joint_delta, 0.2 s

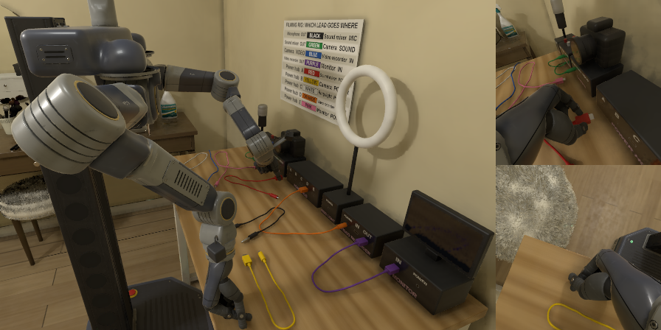R joints 97 95 -140 114 -132 51 50, 252 -495 26, 61 -35 -71, -77 -3 -64, 0, tips 30 55 118, 19 39 121, 6 45 63, -10 43 56, -22 42 51. L joints -8 78 -114 65 -123 96 -2, 533 29 50, 45 -2 -89, -5 -100 0, 4, tips 16 -34 124, 17 -61 125, 7 -45 63, -10 -43 56, -22 -42 51. Torso joints 578. Base. Camera 131 -900 567, 27 87 -43, 96 -29 0

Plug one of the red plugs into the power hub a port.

Rt492522487i506475482m500500500r499500499l501500501 L489493511464517515511496t504472488i504527487m500500500r500501500l500500500
